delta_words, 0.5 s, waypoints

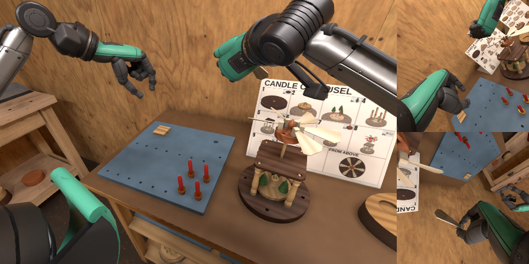R 101 106 450, 27 -5 96, -69 68 23, 1, tips 16 35 124, 16 57 125, 7 45 63, -10 43 56, -22 42 51. L -143 174 437, 20 97 16, -76 26 -59, 10, tips 15 -29 124, 15 -65 125, 7 -43 74, -10 -40 66, -22 -39 59. Base. Head 36 32. Camera 509, -3 58 81, 100 5 0

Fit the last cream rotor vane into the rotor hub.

R right 50 near 10 tipnear 13 cw 15 tipleft 28 close 1t502512496i501489496m500500501r500499500l501500500 L up 1 tipnear 1 ccw 1 open 1t500500500i500499501m500499500r500500500l500500500 B500500500
